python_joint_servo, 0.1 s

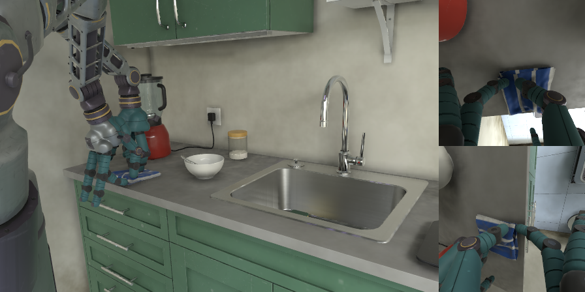R joints -42 73 6 79 -57 42 -90, 655 381 946, 35 0 -94, -94 4 -35, 16, tips 0 -23 232, 37 159 211, 0 21 235, -37 161 210. L joints 22 52 2 73 -27 50 78, 773 478 941, 1 1 -100, -14 -99 -1, 13, tips 0 23 231, 37 -156 214, 0 -19 234, -37 -158 212. Torso joints 197. Camera -82 -665 1332, 75 62 -23, 63 -78 -4
right.servo_j([-0.727, 1.266, 0.113, 1.375, -0.993, 0.737, -1.575])
right.gripper.move(0.016)
right.move_thumb(0.000, -0.023, 0.232)
right.move_index(0.037, 0.159, 0.211)
right.move_middle(0.000, 0.021, 0.235)
right.move_ring(-0.037, 0.161, 0.210)
left.servo_j([0.382, 0.899, 0.037, 1.280, -0.475, 0.881, 1.360])
left.gripper.move(0.013)
left.move_thumb(0.000, 0.023, 0.231)
left.move_index(0.037, -0.156, 0.214)
left.move_middle(0.000, -0.019, 0.234)
left.move_ring(-0.037, -0.158, 0.212)
torso.move(0.197)

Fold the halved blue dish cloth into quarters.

right.servo_j([-0.727, 1.260, 0.114, 1.380, -0.992, 0.739, -1.574])
right.move_thumb(0.000, -0.024, 0.232)
right.move_index(0.037, 0.165, 0.205)
right.move_ring(-0.037, 0.166, 0.205)
left.servo_j([0.379, 0.896, 0.035, 1.283, -0.476, 0.882, 1.362])
left.gripper.move(0.015)
left.move_index(0.037, -0.162, 0.208)
left.move_middle(0.000, -0.020, 0.234)
left.move_ring(-0.037, -0.161, 0.209)
